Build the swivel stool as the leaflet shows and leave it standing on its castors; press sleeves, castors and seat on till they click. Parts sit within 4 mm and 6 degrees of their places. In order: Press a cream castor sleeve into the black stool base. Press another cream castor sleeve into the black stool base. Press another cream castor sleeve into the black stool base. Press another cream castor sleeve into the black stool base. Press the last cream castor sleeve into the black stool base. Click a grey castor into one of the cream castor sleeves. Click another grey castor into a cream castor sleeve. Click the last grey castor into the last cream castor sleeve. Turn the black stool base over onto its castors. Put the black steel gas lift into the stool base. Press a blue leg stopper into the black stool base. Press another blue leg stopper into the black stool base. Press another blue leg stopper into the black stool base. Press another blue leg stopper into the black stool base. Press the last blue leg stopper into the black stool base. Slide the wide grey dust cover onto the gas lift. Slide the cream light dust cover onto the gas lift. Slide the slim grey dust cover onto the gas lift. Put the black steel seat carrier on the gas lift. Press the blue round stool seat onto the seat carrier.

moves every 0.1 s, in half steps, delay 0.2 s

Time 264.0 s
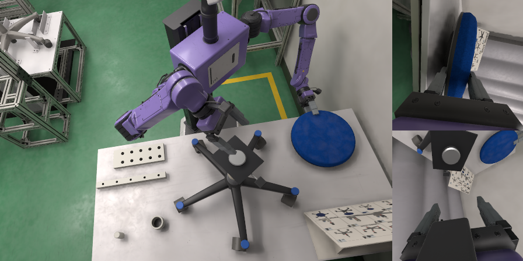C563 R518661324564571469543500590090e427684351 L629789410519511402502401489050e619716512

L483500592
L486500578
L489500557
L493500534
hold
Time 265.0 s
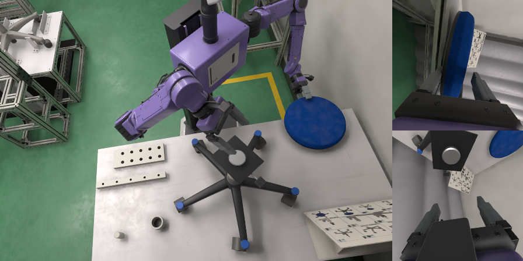C563 R518661324563571469543500590090e427684351 L625789431519511403502401489083e610715534

hold
hold
L500502500
L499512498491500499500
L500522496484500497500
L503526484480500497500
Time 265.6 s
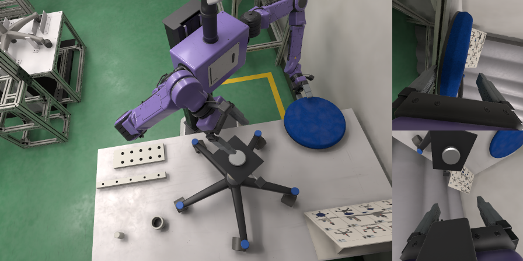C563 R518661324564571469543500590090e427684351 L625789431519512403502401488094e609715535

L507522472482498496500
L508514459
L509506454
L508502457
L506500464
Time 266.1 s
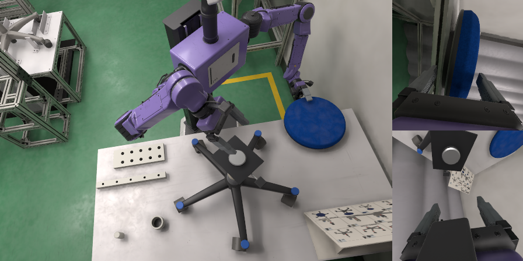C563 R518661324563571469543500590090e427684351 L626793427520500402500400500094e616718521

L504500475
hold
hold
hold
hold
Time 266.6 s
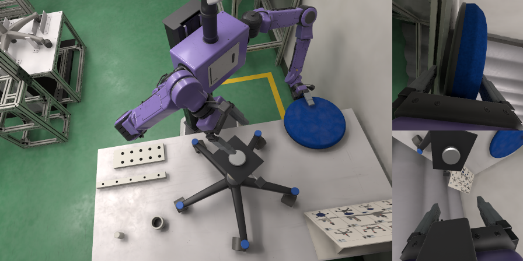C563 R518661324564571469543500590090e427684351 L627793421520500402500400500094e618719514

L500500500500500500460
L500500500500500500460
L500500500500500500460
L500498500500500500490
L500498500500500500490
L500498500500500500490
hold
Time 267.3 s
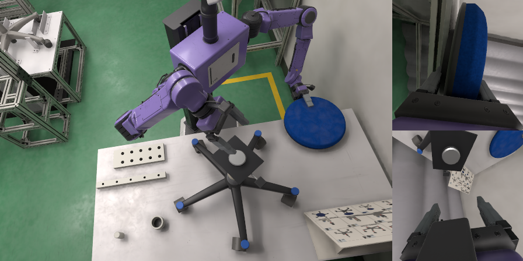C563 R518661324563571469543500590090e427684351 L627794421520500402500400500068e618719514

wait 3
L500476500
L501450497
L503420490498502501500e482468562
L508398480
L515378465489504498500
L521370452490504497500
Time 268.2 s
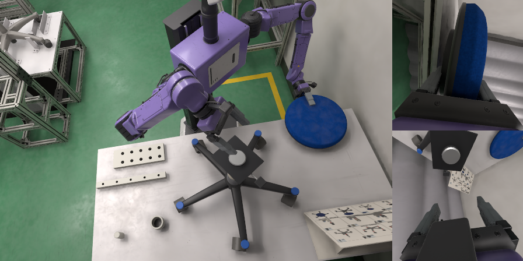C563 R518661324563571469543500590090e427684351 L627787420519505402501400496068e616716520

L525366440490506497500
L524364438
L520364437490506497500
L511364438490506497500
L502364437490510497500
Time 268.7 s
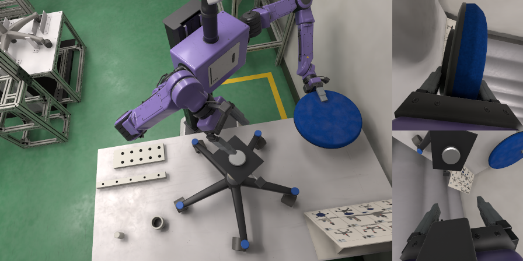C563 R518661324563571469543500590090e427683351 L632762409516504401501400496068e612710530

L494364438491510499500
L485364437491512499500
L478364440491510499500
L469366439490512497500
L463366441491512499500
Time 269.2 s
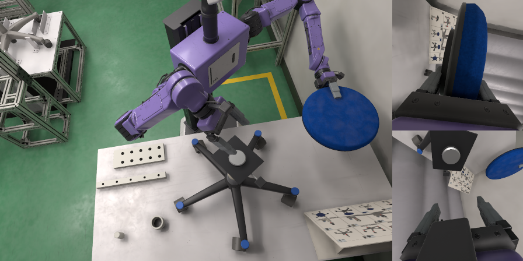C563 R518661324563571469543500590090e427683351 L632736396509504401501400496068e613704528

L459368441491514499500
L457370441491514499500e506454459
L449374442491516499500e504450452
L438380442491516499500
L425390442491518499500
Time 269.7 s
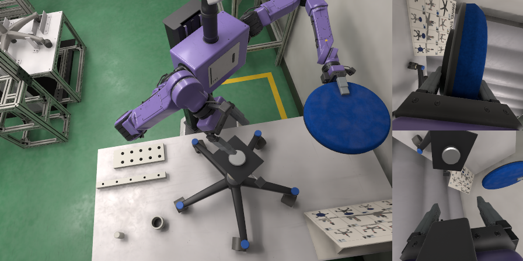C563 R518661324563571469543500590090e427683351 L624711383500504400500400496068e614693521

L413402443491520499500
L411424450492520501500
L416442458494520500500
L413454460494520502500
L404458459494522500500
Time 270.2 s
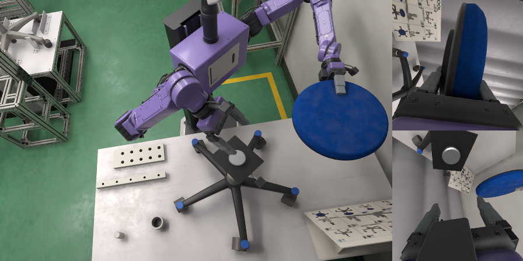C563 R518661324563571469543500590090e427683351 L608692371487503401500400497068e613680510

L388462452494522500500
L376468446494524500500
L370476441494526502500e493488417
L369482439494528502500
L372490441494526502500
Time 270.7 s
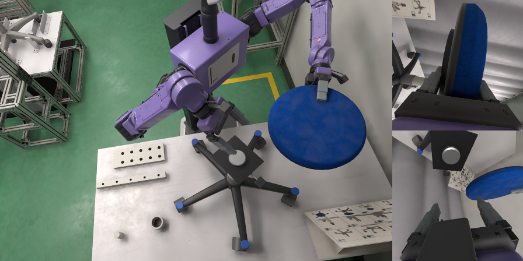C563 R518661324563571469543500590090e427683351 L586686360472503404499400497068e610671498

L373492444494526502500
L377498449494524502500
L383498454495522504500
L389502458495520504500
L393502463495518504500e476514424
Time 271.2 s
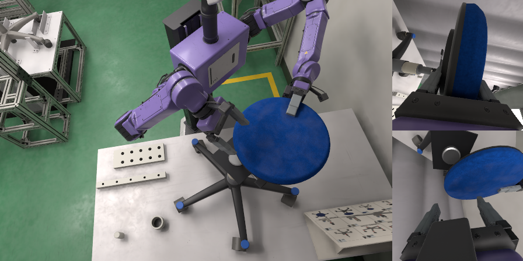C563 R518661323563571469543500590090e427683351 L559685348454503411498400497068e605667479

L394506467493520505500
L399506469495518504500
L416504473495516504500
L435500479494512502500
L462496489
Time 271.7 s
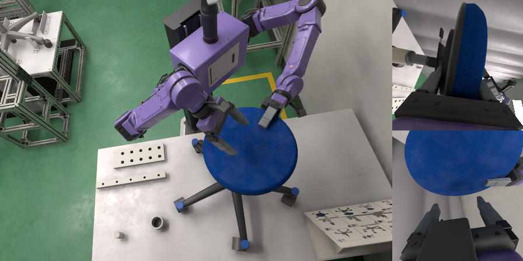C563 R518661323563571469543500590090e427683351 L534688340441503419499400497068e596667461

hold
hold
hold
L503494501494500507500
hold
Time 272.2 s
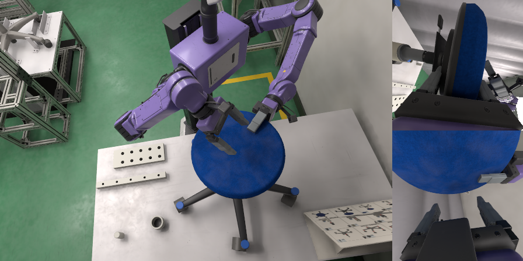C563 R518661324563571469543500590090e427683351 L529688338439503421498400498068e594667458

L503494501492500507500
L503492501
hold
hold
hold
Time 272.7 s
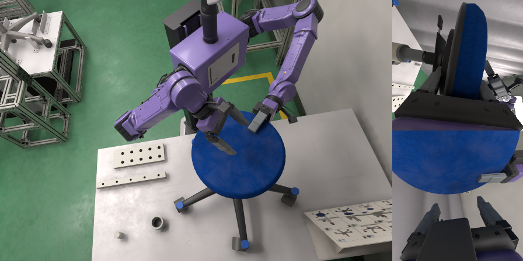C563 R518661323564571469543500590090e427683351 L530688338439501421499400499068e595669457

hold
hold
L503490501493500505500
L503490503
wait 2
L501492502
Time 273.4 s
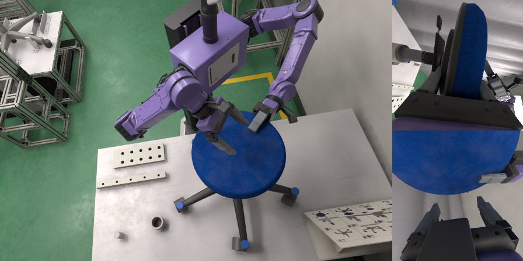C563 R518661323564571469543500590090e427683351 L530688338439500420500400500068e595669457

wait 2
L500502500
L502512499
L502518499
L503518501
L501516502
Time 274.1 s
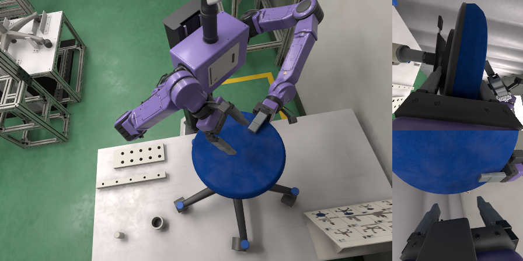C563 R518661324564571469543500590090e427683351 L530690338439500421500400500068e596670457

L501516502
L501514502
L501512502e507514495
L501508502e506510498
Le504508499
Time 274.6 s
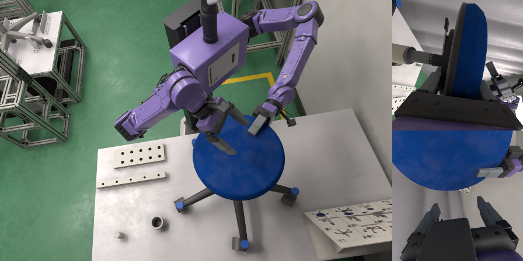C563 R518661324564571469543500590090e427683351 L530694338439500420500400500068e597672456

Le504506499
L498500501499502503500e502506499
Le504506500
Le503504501
Le503502501
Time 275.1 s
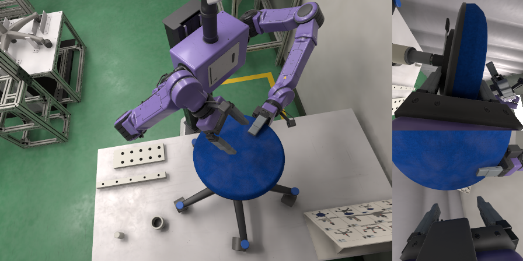C563 R518661324564571469543500590090e427683351 L530695338439498421501400502068e597673455

Le503502501
Le503502501
Le503504501
Le503504501
L498500501e503502501
L500496500495500504500
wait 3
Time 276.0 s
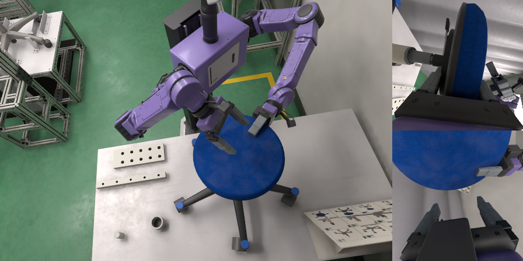C563 R518661324564571469543500590090e427683351 L530695338439498421501400502068e597673455

L500498500495500504500
hold
hold
L500496500
hold
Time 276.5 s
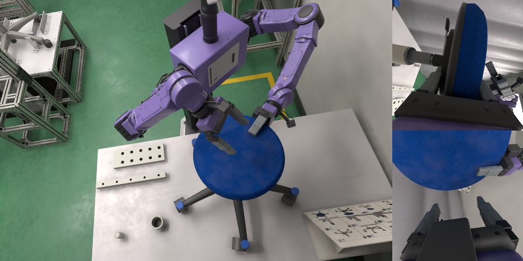C563 R518661324564571469543500590090e427683351 L530695338440497420502400503068e598674455

L498498501502500499526
hold
hold
L502502499
hold
hold
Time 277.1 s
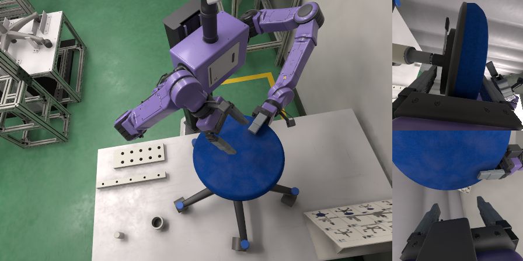C563 R518661324564571469543500590090e427683351 L530695338439498420501400502094e597673455

R502510499500500500460
R504530499500500500460
R506552498500500500460 L507500512503500497500
R508566497500498500460 L522502530505502496500
R508572497500500500460 L542502557
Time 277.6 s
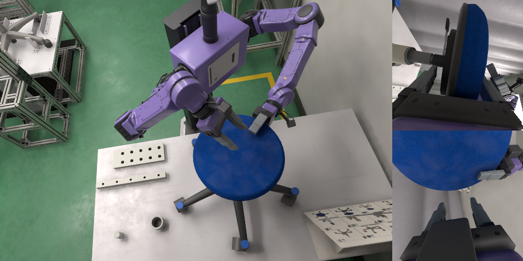C563 R518662324564571469543500590050e426684351 L530695338440497420501400502094e597674455

R508574499500500500488 L559502580
R508566499 L571498593
R506556500 L575500598e545494605
R504542499 L564500587
R502532499 L551500569
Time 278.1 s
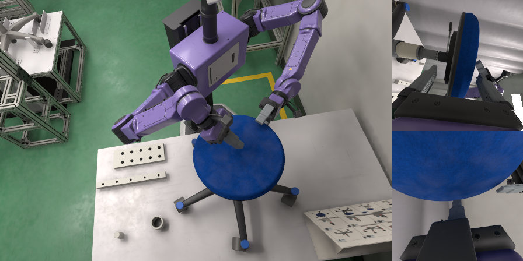C563 R520677323564571469543500590000e421691351 L539695349439500421500400500094e603671467

R502524499 L534500545
R500518500 L517500524
R499516498
R499516498 L501500502500500500500
R499518498
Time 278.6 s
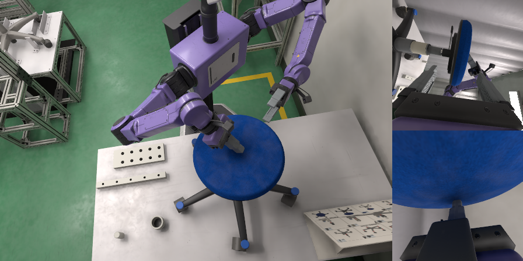C563 R520684323564571469543500590000e419695352 L549695362439500421500400500094e608670482

hold
hold
R501518497
hold
hold
hold
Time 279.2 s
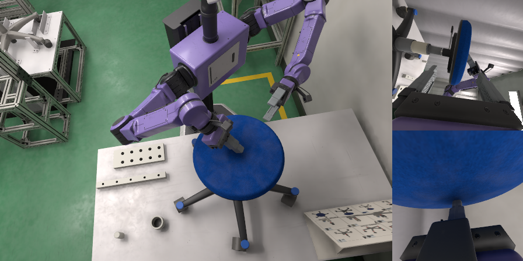C563 R520684323565569468543501590000e418696352 L549695363439500421500400500094e608670482

hold
L498504494
L497506492
hold
L500502494
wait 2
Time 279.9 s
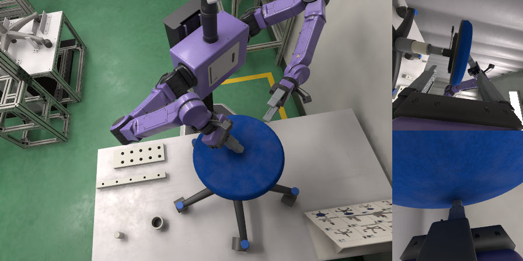C563 R520684323565569468543501590000e418696352 L549696363439500421500400500094e608670482

hold
R501496497
R499474498503498503540
R492446501503498503540
R478424510501500502540
R452418526500500500540
R428422537500500500540
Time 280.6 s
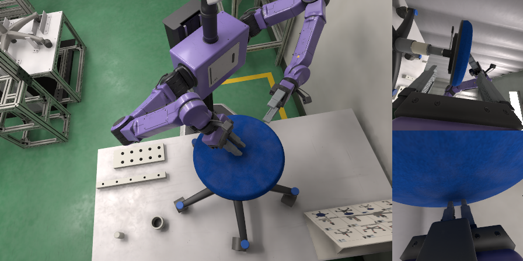C563 R520681322564570470543500590034e420694352 L549696362439500421500400500094e608670482

R413430541500500500517
R413440541
R429454533
R450466525
R471482515
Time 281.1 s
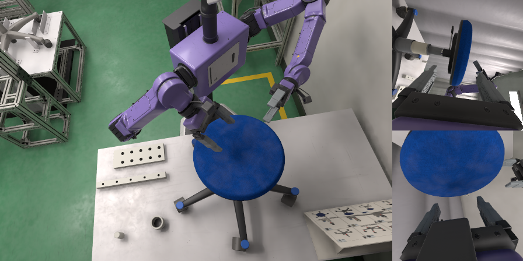C563 R507665329564570470543500590090e418691354 L549696362439500421500400500094e608670482

hold
hold
hold
hold
hold
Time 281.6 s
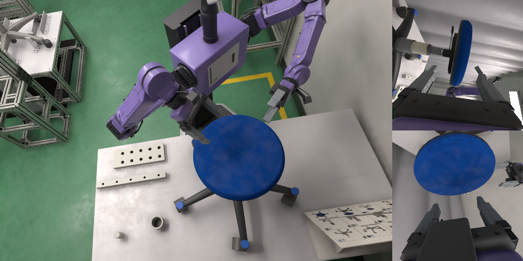C563 R500661332564571470543500590090e416690355 L549696362439500421500400500094e608670482

hold
hold
hold
R503500501
hold
hold
R500500500
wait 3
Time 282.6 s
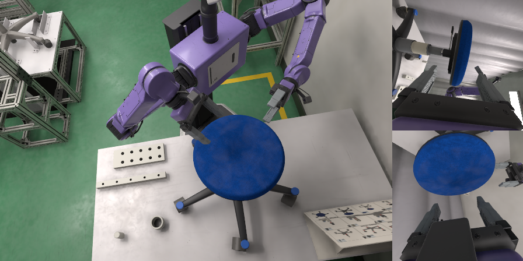C563 R500661332564571470543500590090e416690355 L549696362439500421500400500094e608670482

hold
hold
hold
hold
hold
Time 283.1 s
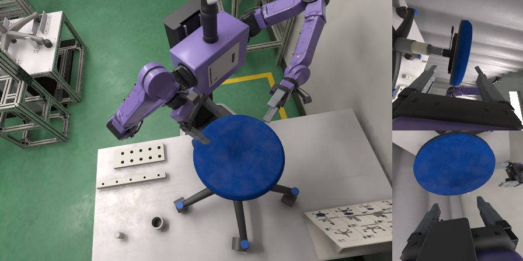C563 R500661332564571470543500590090e416690355 L549696362439500421500400500094e608670482

done
